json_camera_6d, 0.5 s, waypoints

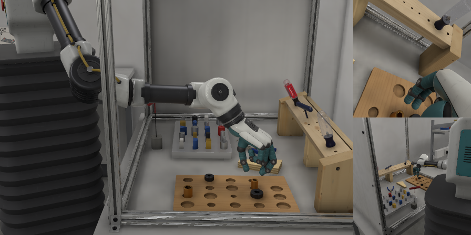R 201 130 1056, 0 95 33, 96 9 -28, 25, tips 14 27 124, 24 67 125, 7 67 125, -10 40 66, -21 39 59. Base. Camera 1315, -1 -95 -32
{"arm": {"position": [0.201, 0.130, 1.056], "rotation": [0.292, -0.312, 0.904, 0.956, 0.092, -0.277], "gripper": 0.025, "thumb": [0.014, 0.027, 0.124], "index": [0.024, 0.067, 0.125], "middle": [0.007, 0.067, 0.125], "ring": [-0.010, 0.040, 0.066], "little": [-0.021, 0.039, 0.059]}, "base": [0.000, 0.000, 0.000]}

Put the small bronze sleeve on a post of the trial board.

{"arm": {"position": [0.205, 0.164, 1.069], "rotation": [0.291, -0.305, 0.907, 0.957, 0.087, -0.278], "gripper": 0.031, "thumb": [0.015, 0.024, 0.124], "index": [0.024, 0.069, 0.125], "middle": [0.007, 0.069, 0.125], "ring": [-0.010, 0.040, 0.066], "little": [-0.021, 0.039, 0.059]}, "base": [0.000, 0.000, 0.000]}
